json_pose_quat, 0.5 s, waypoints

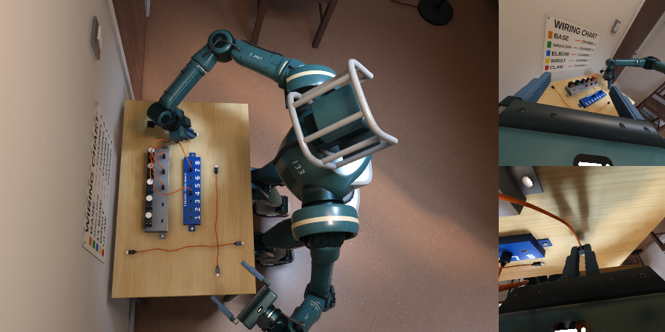R 410 -209 39, -49 -7 -87, 14 -99 0, 12. L 309 349 305, 71 -70 -12, -69 -72 10, 110. Base. Camera 422 465 1505, -14 -35 -93, -99 5 13
{"right": {"position": [0.410, -0.209, 0.039], "rotation": [0.018, 0.964, 0.067, -0.256], "gripper": 0.012}, "left": {"position": [0.309, 0.349, 0.305], "rotation": [0.284, 0.706, -0.247, 0.600], "gripper": 0.110}, "base": [0.000, 0.000, 0.000]}

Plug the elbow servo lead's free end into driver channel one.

{"right": {"position": [0.408, -0.206, 0.188], "rotation": [0.005, 0.993, 0.054, -0.108], "gripper": 0.000}}
